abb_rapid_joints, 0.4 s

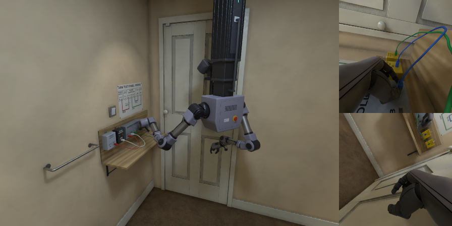R joints -35 1 121 28 -43 -70, 300 -230 677, 38 -19 -90, 63 77 11, 15, tips 14 25 124, 22 67 126, 5 43 74, -11 40 66, -27 38 59. L joints 19 35 98 49 -49 -59, 645 442 955, 68 29 -68, -59 77 -26, 2, tips 14 -34 123, 21 -58 125, 5 -45 62, -12 -43 56, -28 -40 50. Torso joints 566. Base. Camera -990 1017 1532, 85 -47 -24, -49 -87 0
T_ROB_R: MoveAbsJ [-35.4,1.2,121.1,27.9,-42.7,-70.1], vmax, fine, tool0;
T_ROB_R: g_MoveTo 15.5;
T_ROB_R: Set_thumb [14.4,25.0,124.4];
T_ROB_R: Set_index [22.3,67.4,126.0];
T_ROB_R: Set_middle [5.0,43.4,73.8];
T_ROB_R: Set_ring [-11.3,39.9,66.2];
T_ROB_R: Set_little [-27.1,38.1,59.3];
T_ROB_L: MoveAbsJ [18.6,35.4,98.3,48.7,-48.7,-59.2], vmax, fine, tool0;
T_ROB_L: g_MoveTo 2.2;
T_ROB_L: Set_thumb [13.6,-34.2,122.9];
T_ROB_L: Set_index [21.4,-57.6,125.1];
T_ROB_L: Set_middle [5.0,-45.2,62.4];
T_ROB_L: Set_ring [-11.8,-42.6,55.6];
T_ROB_L: Set_little [-27.7,-40.1,50.5];
Set_torso [565.6];
Set_base [0.0,0.0,0.0];

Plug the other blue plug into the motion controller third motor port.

T_ROB_R: MoveAbsJ [-35.3,1.1,121.1,27.9,-42.7,-70.2], vmax, fine, tool0;
T_ROB_R: g_MoveTo 15.3;
T_ROB_R: Set_thumb [14.2,24.7,124.0];
T_ROB_R: Set_index [22.7,68.0,125.5];
T_ROB_R: Set_middle [5.0,43.4,73.9];
T_ROB_R: Set_ring [-11.3,39.9,65.9];
T_ROB_R: Set_little [-27.4,37.9,58.8];
T_ROB_L: MoveAbsJ [19.0,35.4,98.0,49.1,-48.9,-59.6], vmax, fine, tool0;
T_ROB_L: g_MoveTo 3.7;
T_ROB_L: Set_thumb [13.8,-33.5,122.8];
T_ROB_L: Set_index [21.4,-58.6,125.1];
T_ROB_L: Set_middle [5.0,-44.4,63.0];
T_ROB_L: Set_ring [-11.7,-42.7,55.5];
T_ROB_L: Set_little [-27.4,-39.8,50.8];
